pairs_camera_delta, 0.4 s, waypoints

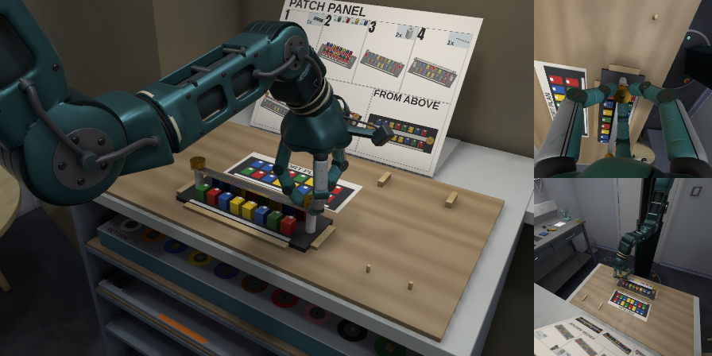R 66 31 714, 0 86 50, -81 30 -51, 21, tips 0 -19 152, 16 9 152, -16 10 152. Base. Camera 464, 0 -86 -51

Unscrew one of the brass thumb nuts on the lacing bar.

position x=-1 y=-1 z=-1 rotation rx=+0.1 ry=+0.3 rz=+0.2 grip=-15 thumb thumb_x=+0 thumb_y=+5 thumb_z=-2 index index_x=-4 index_y=-3 index_z=-2 middle middle_x=+4 middle_y=-3 middle_z=-2 | base forward=+0 left=+0 turn_left=+0.0
